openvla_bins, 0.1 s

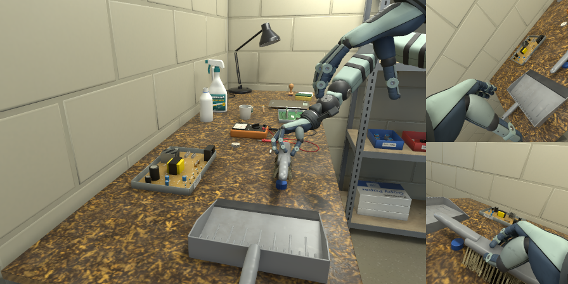R 216 27 856, -25 93 -26, -97 -23 11, 20, tips 13 22 104, 17 43 101, 2 64 106, -11 63 103. L 207 -73 421, 1 94 35, 96 9 -25, 81, tips 13 10 103, 18 -89 104, 3 -89 105, -11 -90 102. Camera 394, -2 -94 -35

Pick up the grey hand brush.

128 128 128 128 128 128 62 128 128 128 128 128 128 128 128 128 128 128 128 128 128 128 128 128 128 255 128 128 128 128 128 128 128 128 128 128 128 128
